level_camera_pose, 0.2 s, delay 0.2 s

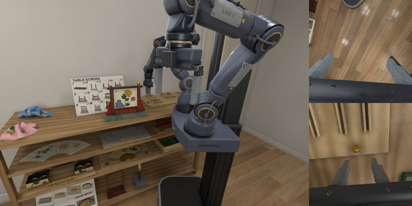R -46 436 1371, 0 100 0, 44 0 -90, 43. L 60 128 407, 0 100 0, 72 0 -69, 110. Base. Camera 544, 1 36 93, 100 -3 0
R488609593500600500544500410043 L515532352500600500572500431110 B500500500

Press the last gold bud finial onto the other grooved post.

R489614597500600500544500410043
